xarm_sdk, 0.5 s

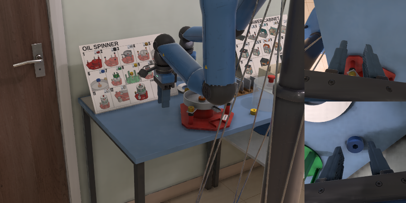R 583 -382 35, 8 -15 -99, 87 50 0, 47. L 323 127 132, 0 0 -100, 86 -51 0, 32. Base. Camera -515 1176 749, 59 -69 -42, -76 -65 -1
right.set_servo_cartesian([583.4, -382.0, 34.7, -180.0, 9.8, 119.7])
right.set_gripper_position(424)
left.set_servo_cartesian([323.5, 126.8, 131.9, -179.9, -0.2, 59.1])
left.set_gripper_position(286)
base.move(0.0, 0.0, 0.0)

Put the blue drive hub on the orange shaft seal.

right.set_servo_cartesian([583.4, -381.2, 14.8, -180.0, 9.8, 119.7])
right.set_gripper_position(62)
base.move(0.0, -0.1, 0.0)
